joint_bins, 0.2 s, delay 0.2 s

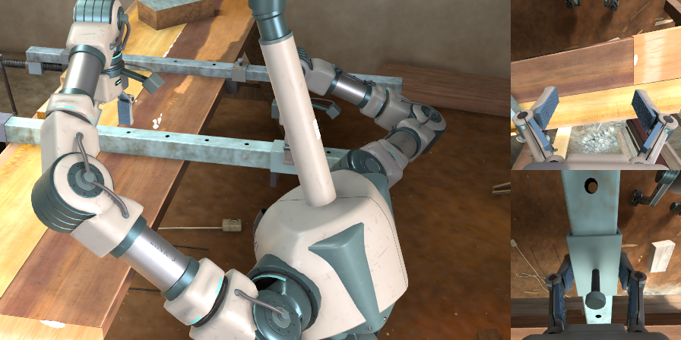R joints -35 75 80 129 99 -116 13, 309 -477 839, 1 0 -100, -22 98 0, 55. L joints 147 16 -81 78 -54 115 -107, 451 38 1107, 0 0 -100, 0 100 0, 96. Torso joints 134. Base. Camera -283 1113 1825, 34 -78 -52, -92 -40 1

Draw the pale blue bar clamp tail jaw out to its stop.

129 128 126 128 128 128 128 129 128 128 128 128 128 128 128 255 129 128 128 128
